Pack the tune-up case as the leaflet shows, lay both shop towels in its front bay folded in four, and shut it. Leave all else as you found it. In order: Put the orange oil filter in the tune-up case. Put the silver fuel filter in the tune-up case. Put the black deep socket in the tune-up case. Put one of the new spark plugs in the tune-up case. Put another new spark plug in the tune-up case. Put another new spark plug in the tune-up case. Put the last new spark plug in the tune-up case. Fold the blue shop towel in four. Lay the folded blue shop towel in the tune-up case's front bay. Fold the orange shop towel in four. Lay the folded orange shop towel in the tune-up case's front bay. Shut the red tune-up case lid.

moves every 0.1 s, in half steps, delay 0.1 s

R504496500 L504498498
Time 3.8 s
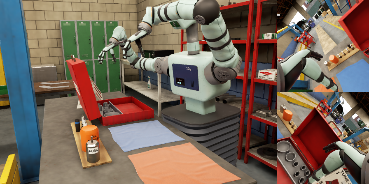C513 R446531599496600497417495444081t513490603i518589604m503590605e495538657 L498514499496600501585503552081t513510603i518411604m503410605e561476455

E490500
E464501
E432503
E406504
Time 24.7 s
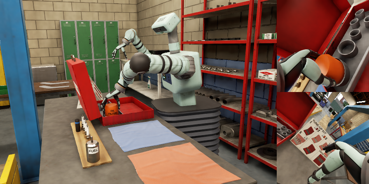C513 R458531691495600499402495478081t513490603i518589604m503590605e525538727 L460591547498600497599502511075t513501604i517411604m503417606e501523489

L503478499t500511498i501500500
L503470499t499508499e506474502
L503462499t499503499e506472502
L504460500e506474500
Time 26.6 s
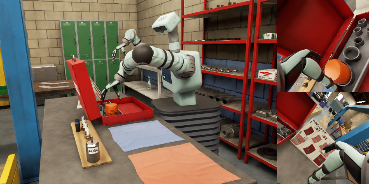C513 R458531692495600499402495478081t513490603i518589604m503590605e525538727 L461577547498600497599502511081t513509604i518413605m503412606e504513488

L514478456504492502500i500500499m500504500
L518474440506490502500t500498500
L521472429506488500500i500497498
L520480420504486500500i500497498
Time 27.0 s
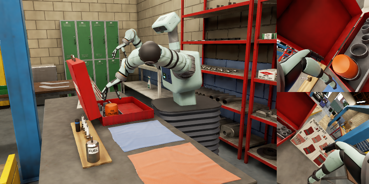C513 R458531692495600499402495478081t513490603i518589604m503590605e525538727 L464573537497600500598503517072t513504605i518421607m504417605e514512480

L518488414502486501500i500497498
L515492407500486500500t500498500i500495498m500501500
L514494404498486499500t500492501i500498499m500503500
L510496402498486499500t500501500i500496498m499500500
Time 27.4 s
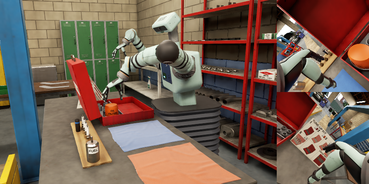C513 R458531691495600499402495478081t513490603i518589604m503590605e525538727 L468570518496600503596503528070t513503604i517421607m504418605e530511470

L506496403500486500500t500502500i500497498m500499500
L501496403500488500500i500496498
L499496402498488499500i501496498
L497496403498486499500i501496498
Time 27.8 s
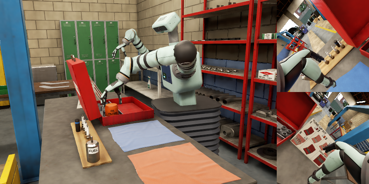C513 R458531691495600499402495478081t513490603i518589604m503590605e525538727 L469570497496600502593503537070t513502605i517421607m503419605e546512465

L492496404499486502500
L490496403499488502500t500496501i500495499m500502501
L490498405498488499500t500490501i500498500m500504500
L488498408498488499500t500485501i500503501m500505500
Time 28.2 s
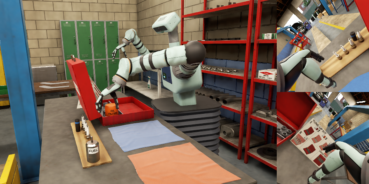C513 R458531691495600499402495478081t513490603i518589604m503590605e525538727 L467570476496600502589503546070t513502605i518420607m504419605e553513464

L488498415499490502500t500487500m500504500
L484500424499490502500t500509499i500498499m500497500e488500502
L480506429497490501500i500494498
L476510432497492501500
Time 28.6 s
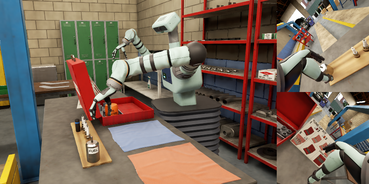C513 R458531691495600499402495478081t513490603i518589604m503590605e525538727 L464570457496600502585502553055t513490606i518423608m504423605e552513463

L477516436500492500500t500505499i500495498m500498500
L478520443499494502500i500496498
L480526453497496501500i500496498
L490530472497496501500i500496498
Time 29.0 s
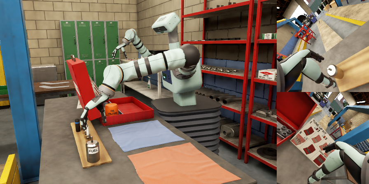C513 R458531691495600499402495478081t513490603i518589604m503590605e525538727 L459574442496600501582502558071t513503605i518420607m504419605e546516464

L498530490
L498530499
L501532503
L501532503500500500500
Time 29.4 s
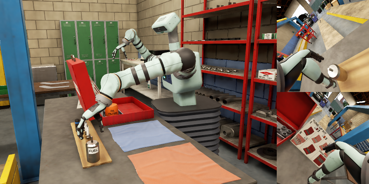C513 R458531691495600499402495478081t513490603i518589604m503590605e525538727 L457581438496600501580503559071t512503605i517420607m504419605e543519464

L502532501
L502530501
L501530503
L501526503
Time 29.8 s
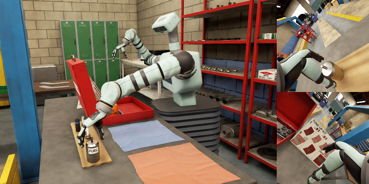C513 R458531691495600499402495478081t513490603i518589604m503590605e525538727 L457589438496600501580503559071t512503605i517420607m504419605e541522464

L502520501
L502510501
hold
hold
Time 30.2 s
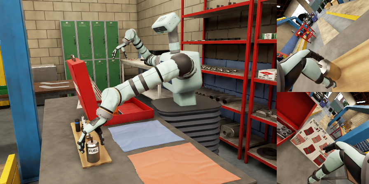C513 R458531691495600499402495478081t513490603i518589604m503590605e525538727 L457594438496600501580503559071t512503605i517420607m504419605e540524464

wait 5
Lt500495500i500498499m500505500
Li500498499
L502496501t500495500i500497499m500505500
Lt500496500m500505500
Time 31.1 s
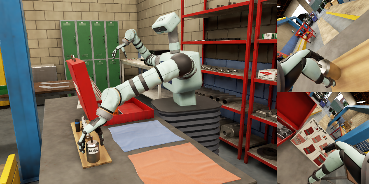C513 R458531691495600499402495478081t513490603i518589604m503590605e525538727 L457594438496600501580503559065t513499605i517421607m504422605e540524464

Lt500496500m500505500
Lt500496500i501495498m500505500
Lt500496500i501492498m500505500
Lt500496500m500505500
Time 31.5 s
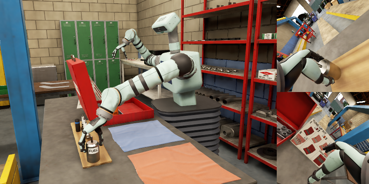C513 R458531691495600499402495478081t513490603i518589604m503590605e525538727 L457594438496600501580503559058t513495605i517421607m504428605e540524464

Lt500496500i500494498m500505500
Lt500496500m500505500
Lt500496500m500502500
Lt500497500i500499500
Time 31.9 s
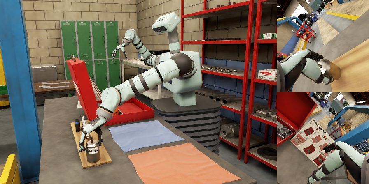C513 R458531691495600499402495478081t513490603i518589604m503590605e525538727 L457594438496600501580503559055t513491605i518415606m504433606e540524464

Lt500490499i500504501m500504499
Lt501482497i500509502m500507498
Lt501480497i500511502m500508498
Li500510501m500511498
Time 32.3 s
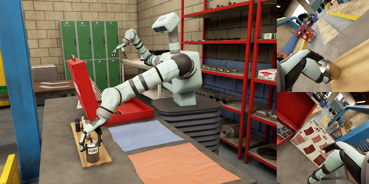C513 R458531691495600499402495478081t513490603i518589604m503590605e525538727 L457594438496600501580503559047t513486604i518422607m503431606e540524464

Li500507500m501514497
Lt500484497i500504500m501515497
Lt500483497m501516497
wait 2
L503486503
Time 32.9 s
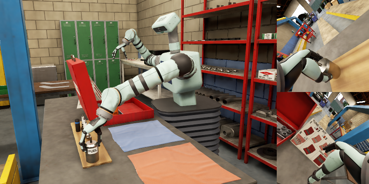C513 R458531691495600499402495478081t513490603i518589604m503590605e525538727 L457594438496600501580503559043t514486605i518428608m503431606e540524464

L503476503t499482496
L505468504
L508462506
L513458516500502500500
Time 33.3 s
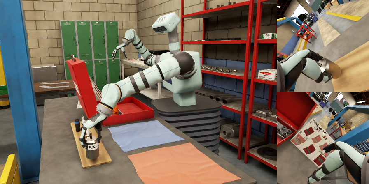C513 R458531691495600499402495478081t513490603i518589604m503590605e525538727 L457589439496600500580503559043t514486605i518428608m503431606e541522464

L520456530500504500500
L528456546500506500500
L535458562500506500500
L535462573502508501500t498483496
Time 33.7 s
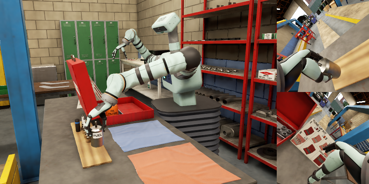C513 R458531691495600499402495478081t513490603i518589604m503590605e525538727 L462581447496600500582503556043t514485604i518428608m503431606e548518463

L535468577503510499500
L532470580501510498500
L528474585501510498500
L522476589503510499500
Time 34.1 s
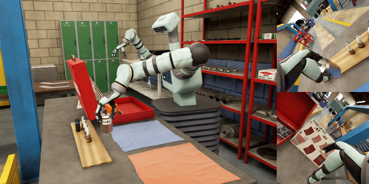C513 R458531691495600499402495478081t513490603i518589604m503590605e525538727 L469574464496600500586504551043t513485604i518428608m503431606e556514463

L515476590503512499500e492488503
L511480589501512498500e481488503
L508482590500510500500
L505482588500510500500
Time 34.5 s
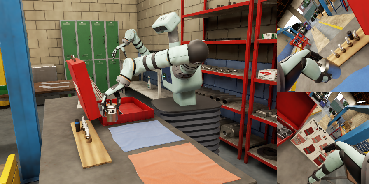C513 R458531691495600499402495478081t513490603i518589604m503590605e525538727 L472570483496600501590503543043t513485604i518428608m503431606e555512464

L503484588503510499500
L500484589503510499500
L497486590500510500500
L496488589500510500500
